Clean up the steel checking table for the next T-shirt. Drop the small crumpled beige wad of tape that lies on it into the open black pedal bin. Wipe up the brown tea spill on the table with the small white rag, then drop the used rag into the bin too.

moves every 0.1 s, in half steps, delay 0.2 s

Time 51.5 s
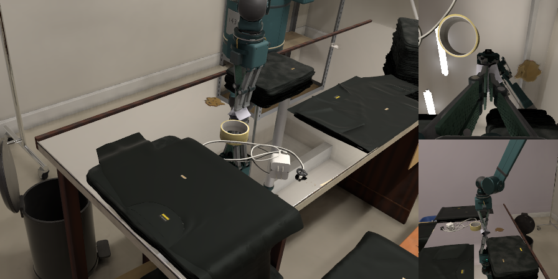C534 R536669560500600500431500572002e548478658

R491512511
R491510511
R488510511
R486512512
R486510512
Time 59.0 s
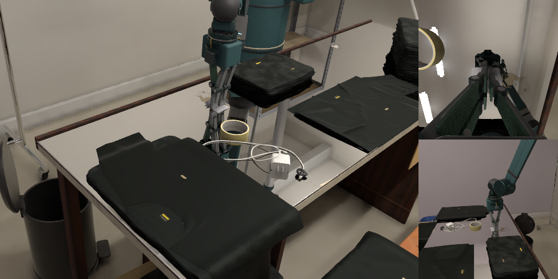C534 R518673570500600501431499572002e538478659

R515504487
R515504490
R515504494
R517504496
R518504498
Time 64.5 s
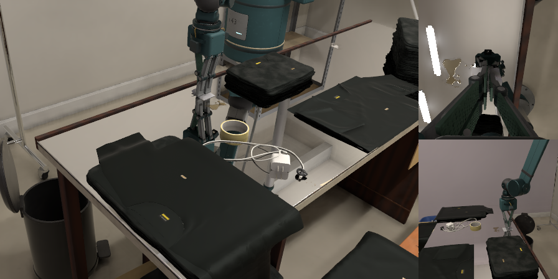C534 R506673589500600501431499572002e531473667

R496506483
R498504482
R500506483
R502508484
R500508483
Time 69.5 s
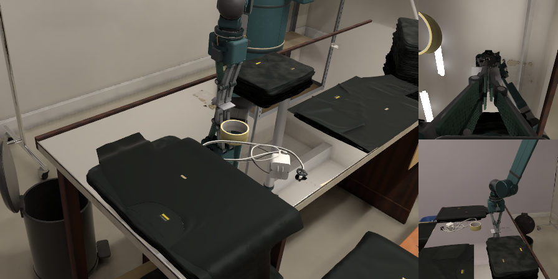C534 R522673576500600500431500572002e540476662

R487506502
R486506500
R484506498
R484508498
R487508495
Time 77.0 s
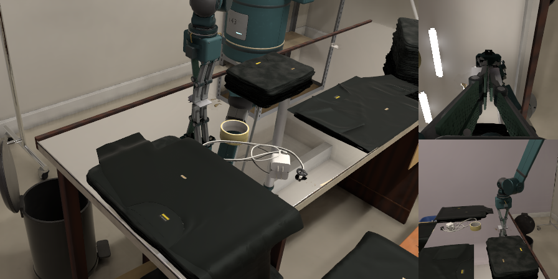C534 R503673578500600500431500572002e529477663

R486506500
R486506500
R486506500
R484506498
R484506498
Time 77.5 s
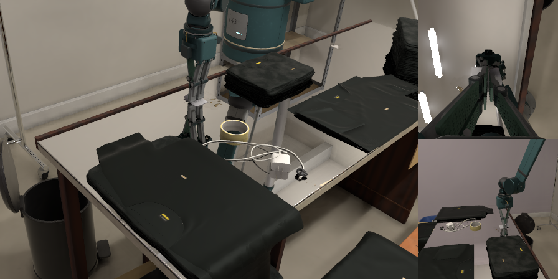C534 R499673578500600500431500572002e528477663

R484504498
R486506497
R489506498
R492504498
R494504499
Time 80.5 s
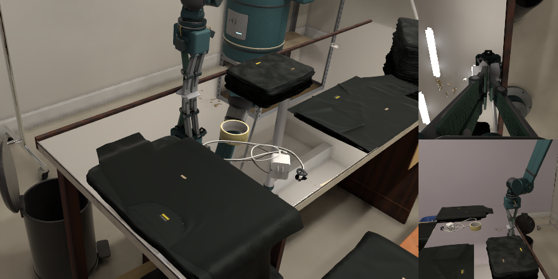C534 R495673591500600500431500572002e525474668

R502506503
R503506505
R506506505
R506506505
R506506505
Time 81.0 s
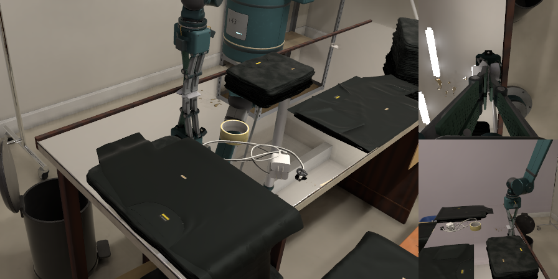C534 R495673591500600500431500572002e525474669

R506506505
R507506507
R505506507
R503506505
R505506504
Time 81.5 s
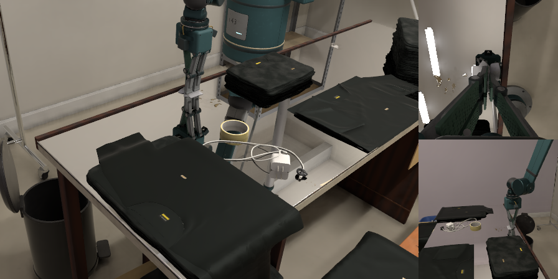C534 R497673593500600500431500572002e525473669

R507506503
R507506503
R505506504
R505506504
R506506505
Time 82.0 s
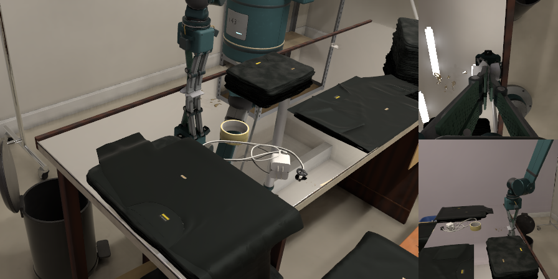C534 R498673594500600500431500572002e526473669

R508506504
R508506504
R506506505
R506506505
R506506505
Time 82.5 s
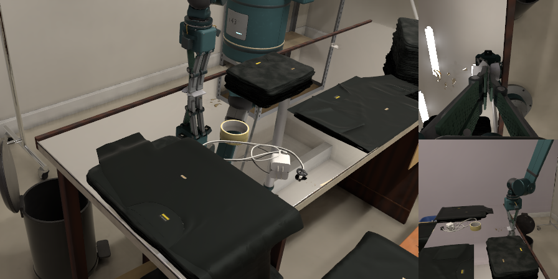C534 R499673595500600500431500572002e527472670

R506506505
R505506504
R507506500
R508506497
R505506494
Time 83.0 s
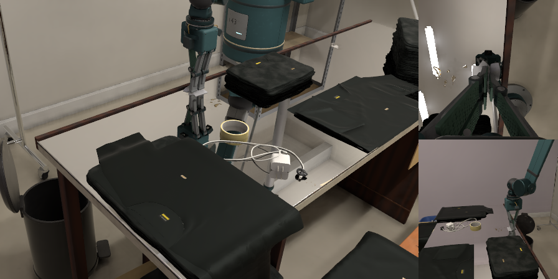C534 R501673596500600500431500572002e527472670

R504506492
R504506492
R504506492
R506506491
R506506491
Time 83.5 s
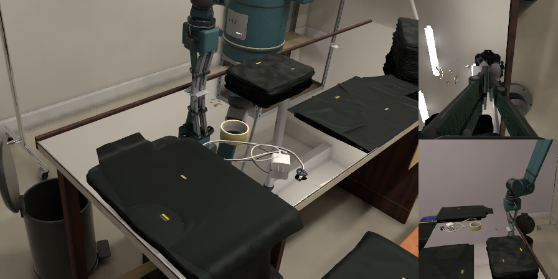C534 R502673594500600500431499572002e528472669

R503506493
R502506492
R500504490
R499504491
R499504491
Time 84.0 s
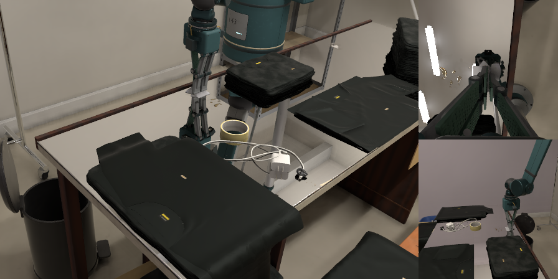C534 R503673593500600501431499572002e529472668

R499504491
R499504491
R497504492
R497504492
R499502491
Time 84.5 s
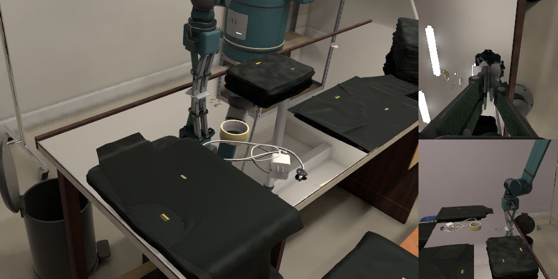C534 R502673591500600501431500572002e529473668

R499504491
R497506492
R497504492
R497504492
R499506491
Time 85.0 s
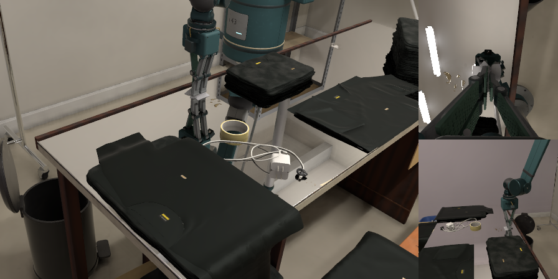C534 R502673589500600501431500572002e529474667

R498506489
R498506489
R500506490
R503506491
R503506491
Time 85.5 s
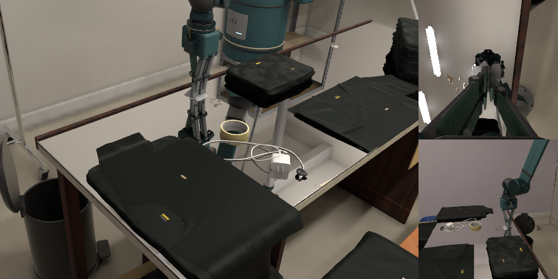C534 R502673587500600501431500572002e529474666

R504506492
R504506492
R505506494
R505506494
R505506494
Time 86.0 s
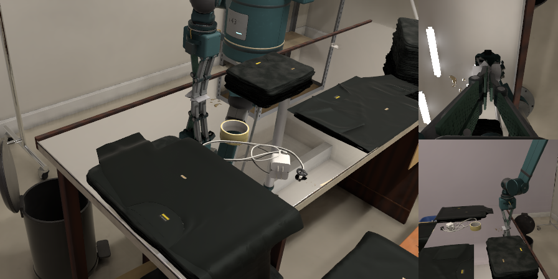C534 R503673586500600500431499572002e529475666

R505506494
R505506494
R505506494
R507504495
R508504494
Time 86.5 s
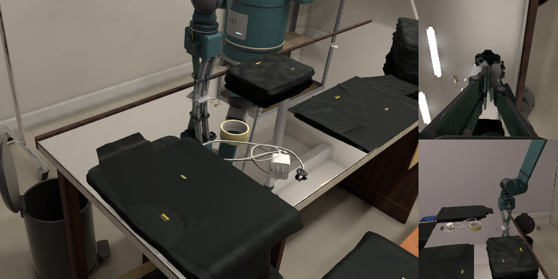C534 R504673585500600500431499572002e530475665

R508504494
R507504495
R507504495
R508504497
R511504498
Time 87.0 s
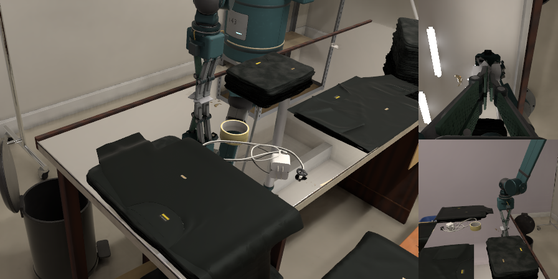C534 R506673584500600500431499572002e531475665

R511506498
R509504499
R507504500
R507504503
R508504502
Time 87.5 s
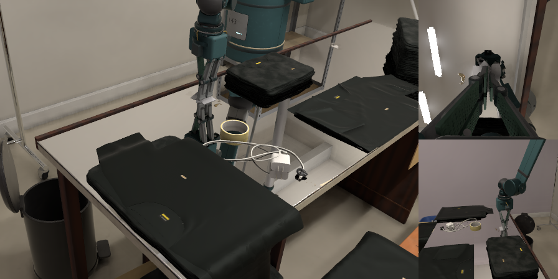C534 R508673583500600500431500572002e532475665

R509504503
R508504504
hold
hold
R502504499
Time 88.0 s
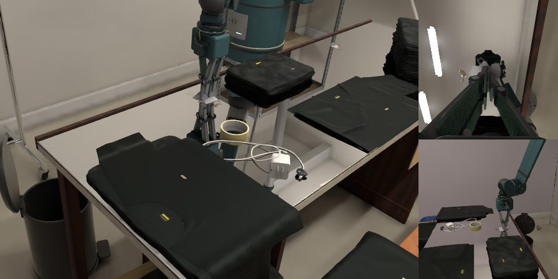C534 R509673584500600500431500572002e533474665

hold
hold
R506504501
R508504502
R508506502
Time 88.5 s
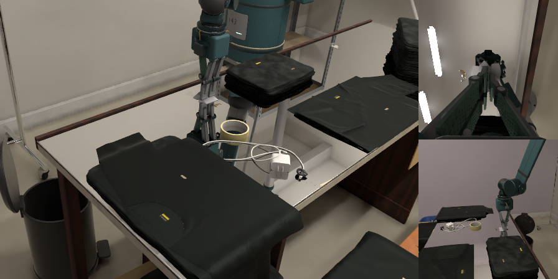C534 R510673584500600500431500572002e533474665

R507506503
R507506500
R509506499
R509506499
R509506499
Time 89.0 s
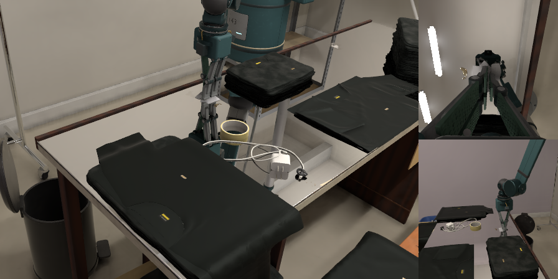C534 R512673584500600500431500572002e534474665

R508504497
R508504497
R505504497
R507504495
R507504495
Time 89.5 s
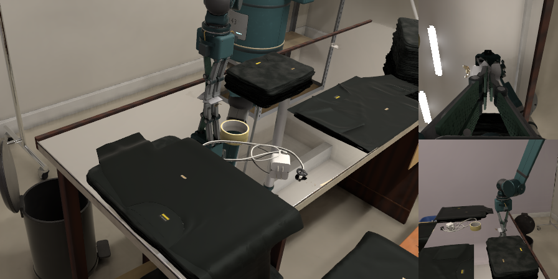C534 R513673584500600500431499572002e535474665

R507504495
R507506495
R507506493
R507506493
R505506494
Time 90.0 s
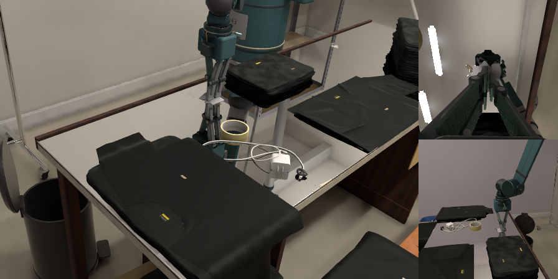C534 R515673583500600500431499572002e536474664

R505506494
R507506493
R507506493
R504506492
R504506492
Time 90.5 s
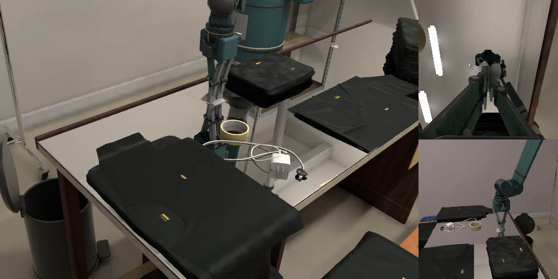C534 R516673582500600500431499572002e537475664

R504506492
R506506491
R506506491
R504506492
R503506493
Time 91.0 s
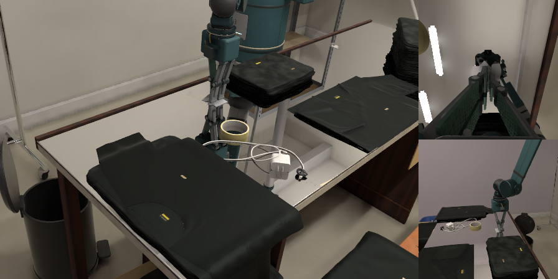C534 R517673580500600501431499572002e537475663

R502506492
R502506492
R502506492
R502506492
R500506490
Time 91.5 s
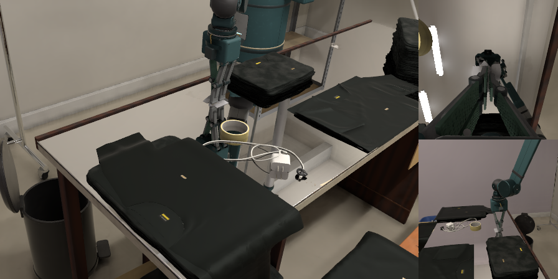C534 R518673578500600501431499572002e538476662

R500506490
R500506490
R502504492
R502504492
R500504490
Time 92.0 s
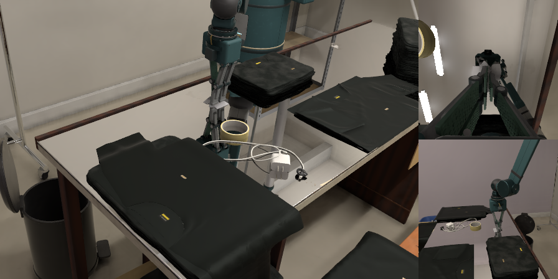C534 R518673576500600501431499572002e538476662

R500504490
R500504490
R502506492
R503506491
R503506491
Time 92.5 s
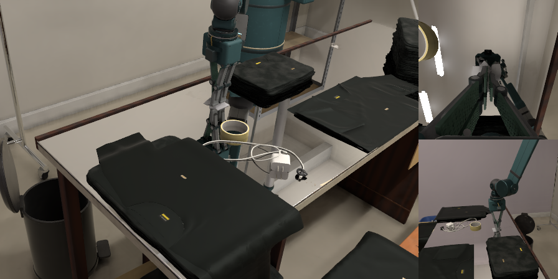C534 R518673575500600501431499572002e538477661

R504504492
R504504492
R504504492
R503504493
R502506492
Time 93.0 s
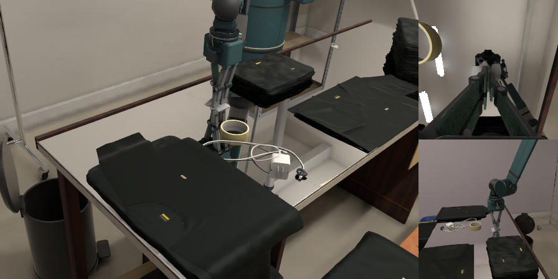C534 R519673573500600501431499572002e539477660

R503506491
R504504492
R504504492
R503506491
R503506491
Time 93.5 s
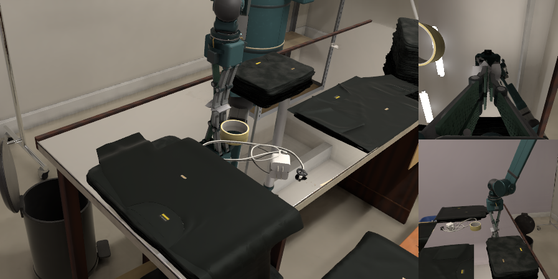C534 R520673571500600500431499572002e539478660

R502506492
R503506493
R504506492
R506506491
R504506492
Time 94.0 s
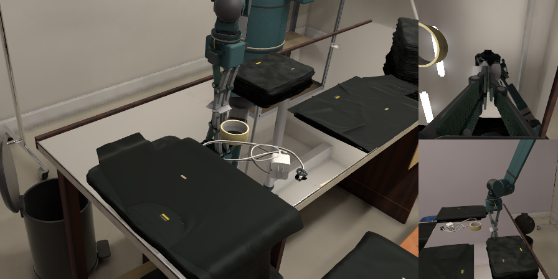C534 R521673569500600500431499572002e539478659

R502506492
R500506490
R503506491
R505504489
R505506489
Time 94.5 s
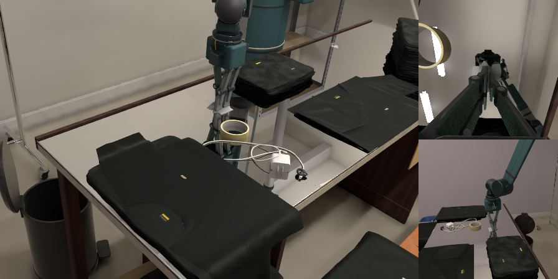C534 R521673568500600501431499572002e540479658

R504506492
R504506492
R504504492
R504506492
R504506492
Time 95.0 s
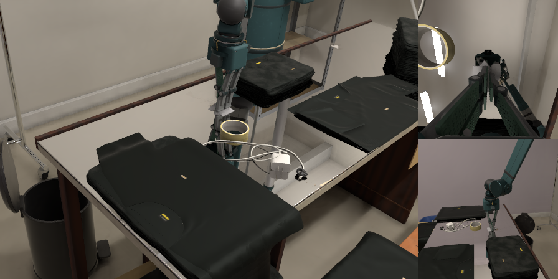C534 R523673566500600501431499572002e541479658

R504506492
R504504492
R504504492
R504504492
R504504492
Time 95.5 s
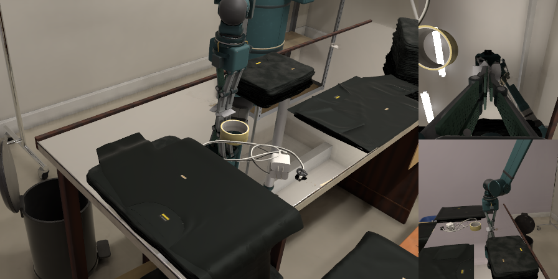C534 R523673564500600501431499572002e541480657

R505504494
hold
R503504498
hold
hold
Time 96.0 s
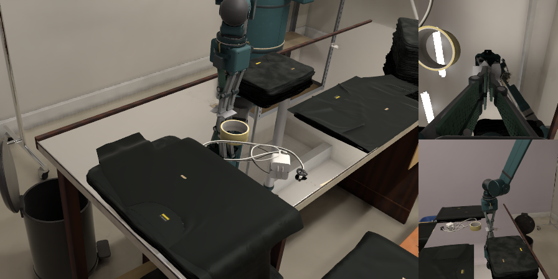C534 R524673563500600500431500572002e542480657

hold
R501502502
R498498504
R495490506
R494486509
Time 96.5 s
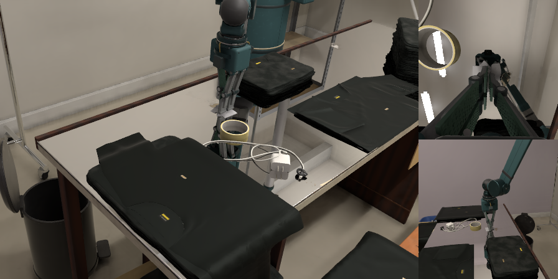C534 R524673564500600500431500572002e541480657

R490490517
R481496522
R479498526
R481500525
R480502523
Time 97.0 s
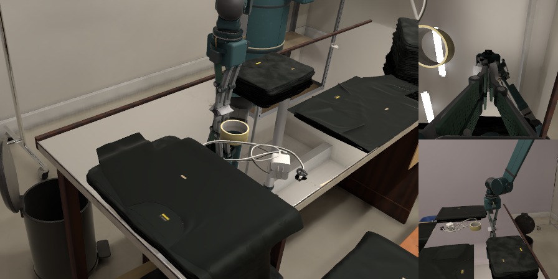C534 R520671569500600500431500572002e539477661

R480502521
R481502522
R482504524
R485508520
R489510512
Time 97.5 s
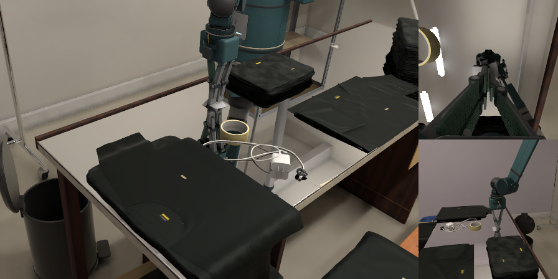C534 R515672575500600500431500572002e536475663

R493510507
R496508505
hold
hold
hold
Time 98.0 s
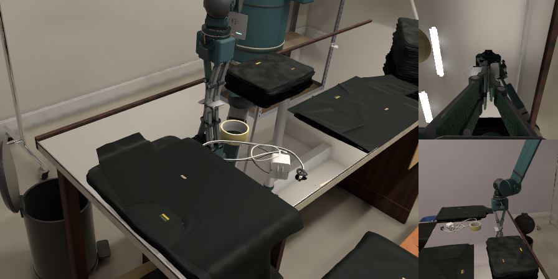C534 R513673577500600500431500572002e535476662

hold
hold
hold
hold
R503504501
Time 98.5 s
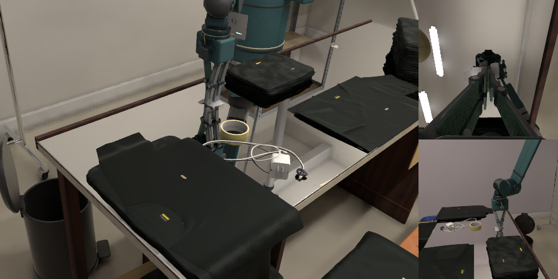C534 R513673577500600500431500572002e535476662

hold
R506504501
R506504501
R506504501
R506502501
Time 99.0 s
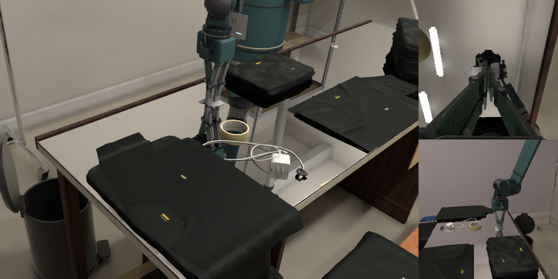C534 R514673578500600500431500572002e536476662

R507502500
R507502500
R506502498
R508502497
R507502495
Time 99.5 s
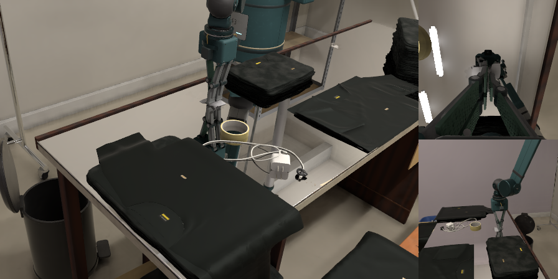C534 R515673578500600500431500572002e536476662

R507502495
R504504495
R503502493
R503502493
R503502493
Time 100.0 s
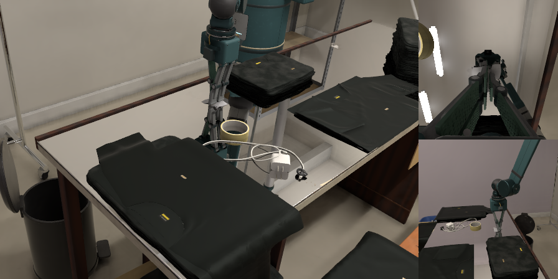C534 R517673577500600500431500572002e537476662

R500502493
R500504493
R500504493
R500502493
R498502494
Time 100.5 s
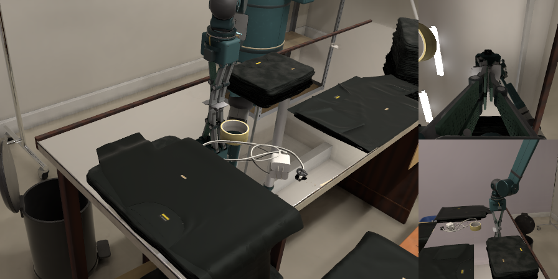C534 R517673575500600501431500572002e537477661

R498502494
R497502495
R495502496
R493502497
R494502499
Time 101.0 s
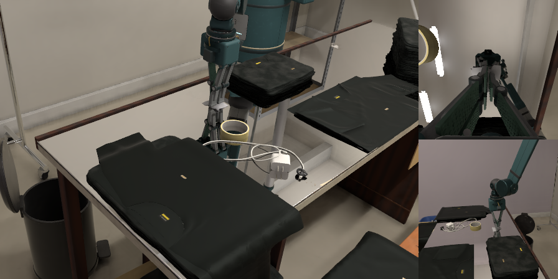C534 R517673574500600500431500572002e537477661

R494502499
R493502500
hold
R494502502
R494502502
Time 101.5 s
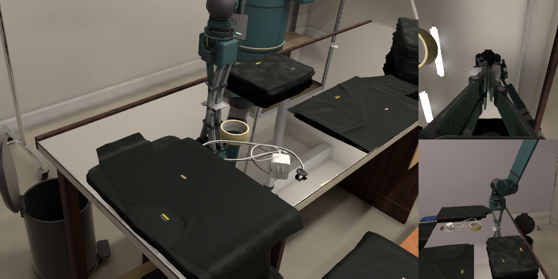C534 R515673573500600500431500572002e536477661

R494502502
R494502502
R495502503
hold
R498502504
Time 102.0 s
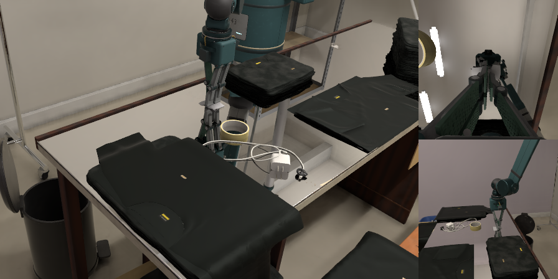C534 R514673574500600500431500572002e535477661

R499502506
hold
R502502506
R500502507
R500504507
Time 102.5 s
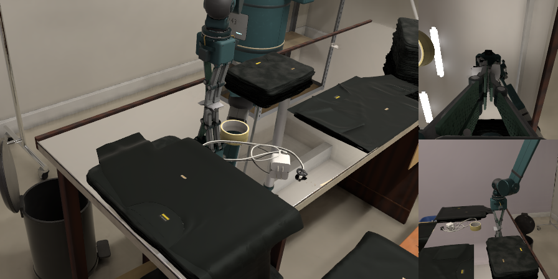C534 R513673575500600500431500572002e535477662

R500504507
R500504507
R499504506
R499504506
R500504507
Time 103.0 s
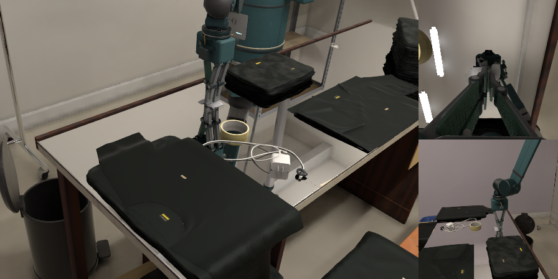C534 R513673576500600500431500572002e535476662

R499504506
R497504507
R496504505
R496504505
R493504505
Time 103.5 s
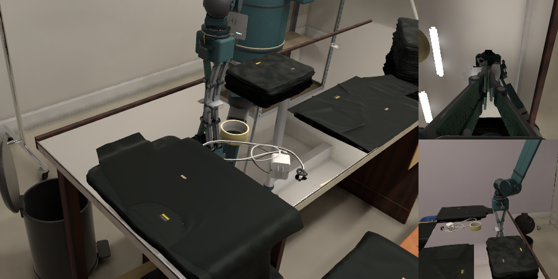C534 R513673578500600500431500572002e535476663

R493504505
R493504505
R493504505
R493504505
R495504503
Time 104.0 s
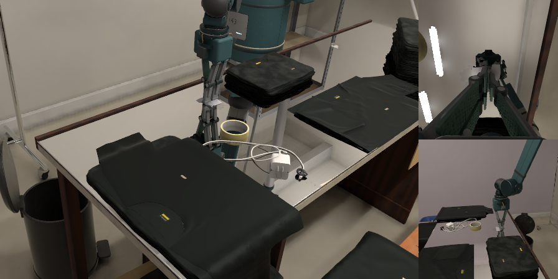C534 R512673579500600500431500572002e534476663

R496504505
R495504506
hold
R495504503
R495504503
